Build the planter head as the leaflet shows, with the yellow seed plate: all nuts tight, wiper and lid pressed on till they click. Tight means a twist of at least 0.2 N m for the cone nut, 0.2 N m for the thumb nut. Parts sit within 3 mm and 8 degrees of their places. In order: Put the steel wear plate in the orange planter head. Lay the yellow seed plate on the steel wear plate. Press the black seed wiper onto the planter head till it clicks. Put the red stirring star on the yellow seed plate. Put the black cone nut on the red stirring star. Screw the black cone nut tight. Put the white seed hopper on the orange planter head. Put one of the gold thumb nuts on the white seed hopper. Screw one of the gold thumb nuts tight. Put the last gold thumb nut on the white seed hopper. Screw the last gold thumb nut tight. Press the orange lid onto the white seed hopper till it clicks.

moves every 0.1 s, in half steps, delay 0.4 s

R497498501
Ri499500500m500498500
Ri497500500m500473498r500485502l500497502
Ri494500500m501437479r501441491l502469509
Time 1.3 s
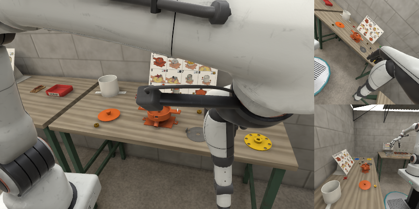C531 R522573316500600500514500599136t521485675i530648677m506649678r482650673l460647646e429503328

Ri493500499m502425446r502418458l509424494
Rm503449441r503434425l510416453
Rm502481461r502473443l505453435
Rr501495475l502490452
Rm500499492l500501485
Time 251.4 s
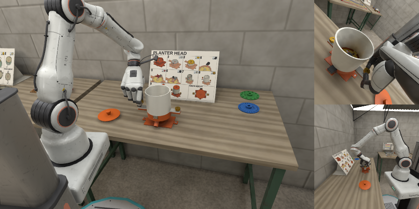C531 R468631473500600500494500400008t524545654i525584656m509564589r486562579l469559572e424510431

R501508498
R499506497
R499504497
R499504497
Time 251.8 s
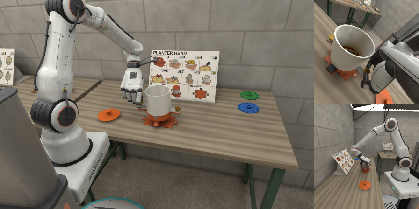C531 R467634473500600500494500400008t524545654i525584656m509564589r486562579l469559572e424510432

R499504497
R499506497
hold
R499498497
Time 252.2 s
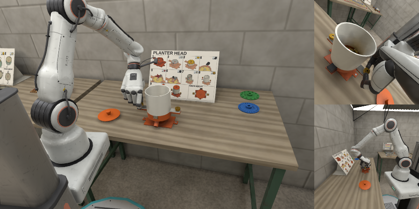C531 R467635473500600500494500400008t524545654i525584656m509564589r486562579l469559572e424511432

hold
Rt504518493i503484493
hold
hold
hold
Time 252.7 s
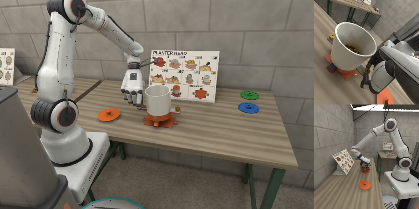C531 R467635473500600500494500400008t524545654i525584655m509564589r486562579l469559572e424511432

Rt501510496i501491496
Rt500501500i500499500
Rt500499500i500501500
Rt500499500i500501500
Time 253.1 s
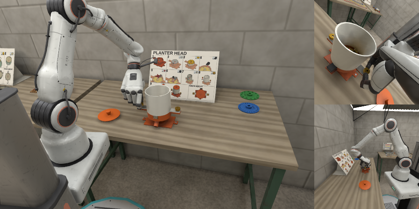C531 R467635473500600500494500400008t525545654i525584656m509564589r486562579l469559572e424511432

Rt500499500i500502500
Rt500498500i500502500
Rt499492501i499510500m500499505r500499502l500499502
Rt499491501m500498510r500497508l501497508
Rt499497500i499506500m500498511r500498505l500499506
Rt500502499m500500508r500498508l500499503
R498494499499502496500m500500506r500498507l500500502
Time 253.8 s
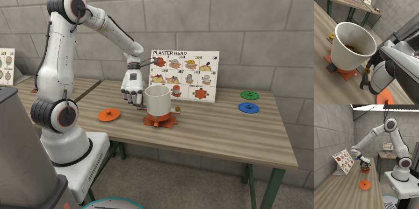C531 R467636472500600500494500400014t525541654i525588656m509564589r486561580l469559572e424511432

R497484501498506487500r500499506l501500502
R497476501499510478500l501500502
R497474501500512477500r500500501l500500502
R499480502498510480500t499495500i499505500l500500502
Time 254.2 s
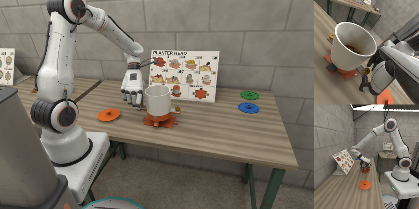C531 R467635472500600500494500400021t524536654i524596656m509562602r486558589l469557579e424511432

R499490502t497490510i498511510r500500501l500500502
Rt496488517i498515520
Rt499490517l501499501
Rt500495510l501499501
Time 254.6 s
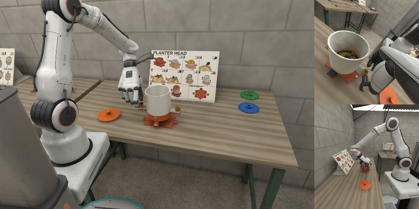C531 R468631473515599498487500401021t524537654i524596656m509562605r486557593l469557582e421509431

Rt501497504l501499501
hold
Rt500498500
R502498507t500500499
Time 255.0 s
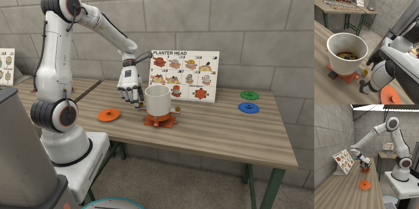C531 R468630473517598497486500401043t521523673i522613676m509562605r486557594l470556584e421509431

R510498527t500499500
R510500537t500500501
R502500530t500500501
R491500518
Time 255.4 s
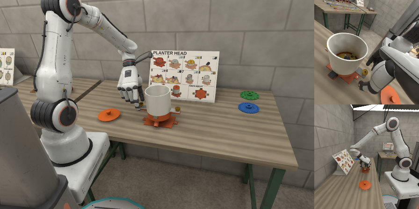C531 R468630473517598497486500401045t522521675i522612676m509562605r486557594l470555584e421509431

R485498512
R483498511i499495500
R486498514i499493500
R491500518i500492500
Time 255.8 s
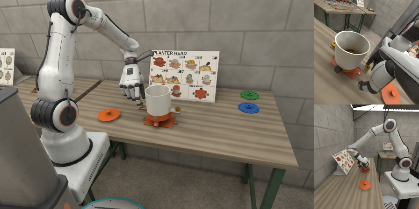C531 R469630480517598497486499401046t522520676i522614676m509562605r486557594l470555584e422512436

R497500520t499500500i501491500
R505498521i502490499
R515498518i502490499
R521498514t499500500i503490499
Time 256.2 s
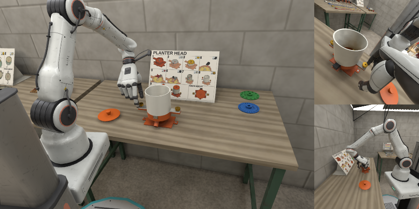C531 R466630483517598497486499401047t522521676i520617677m509562605r486557594l470555584e422513437

R525498507
R528500499i503496500
R529500491i503502501
R522500485t501500500i502506502
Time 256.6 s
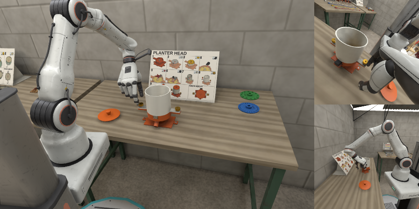C531 R466630487517598497485499401043t521521676i519609676m509562605r486557594l470555584e422514440

R516500480t502500500i501510502
R508502477i500512501
R501502473i499514501
R493502472i498516501
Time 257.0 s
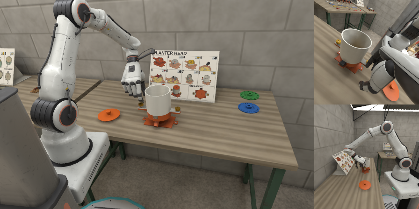C531 R471630487517599497485500401039t520521676i523601675m509562605r486557594l470555584e424516441

R484502473i497518501
R479500480i497514500
R476498489i497505500
R480498497i498497500
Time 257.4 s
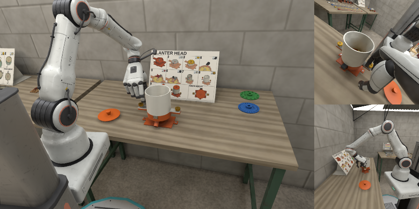C531 R474630484518598498487500401040t522521676i525604676m509562605r486557594l470555584e424514439

R480500502i500493500
R483500507t499500500i501493500
R487498512t498500500i500493500
R494498517i500492500
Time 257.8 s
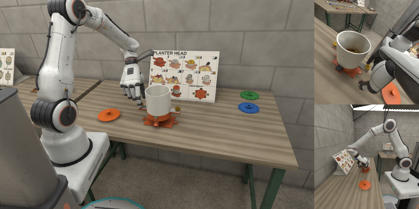C531 R469630481518598498486500401049t522521676i521620677m509562605r486557594l470555584e423512436

R500498519i501491499
R505498521i501490499
R514500520i502489499
R521500514
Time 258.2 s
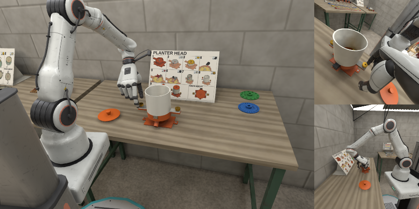C531 R466630483517598497486500401048t521521676i520618677m509562605r486557594l470555584e421512437

R525498507i504493500
R528498499
R534498495i504497500
R526500486t501500500i502505501
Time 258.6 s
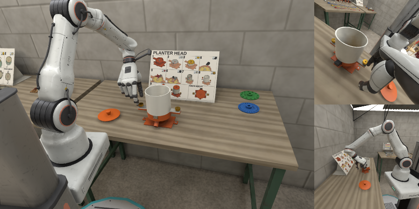C531 R466630487517598497485499401044t520521676i519610676m509562605r486557594l470555584e422514440

R517502481i501508501
R511500476t501500500i500511502
R503500473i499513502
R494502475i498515502
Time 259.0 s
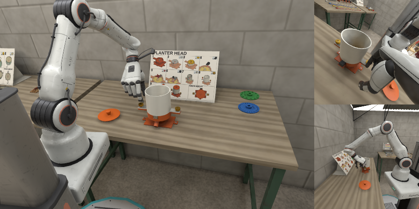C531 R471630487517599497485500401039t520521676i523601675m509562605r486557594l470555584e424515441

R485502476i497516501
R479502482i497514500
R476500489i497507499
R480498497i497501499
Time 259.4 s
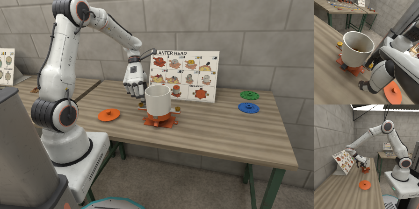C531 R474630484517598498486500401040t521521676i525604676m509562605r486557594l470555584e424514439

R481498500i498498500
R483498507i500494500
R485498512t499500500i501493500
R492500516i501493500
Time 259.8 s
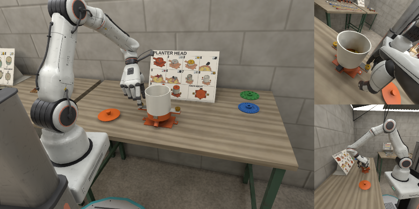C531 R470630481518598498486500401049t521521676i521621676m509562605r486557594l470555584e423512436

R498500518t499500500i502492500
R506498519i502491500
R513498517i502489500
R521498514i503489500
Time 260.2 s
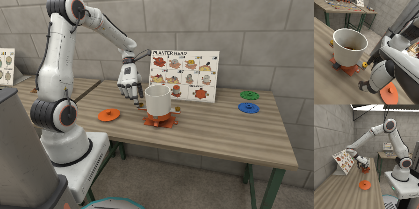C531 R466630483517598497486500401048t521521676i520618676m509562605r486557594l470555584e421512437

R526498509i504489500
R527500501
R534500495
R531500485i504501500
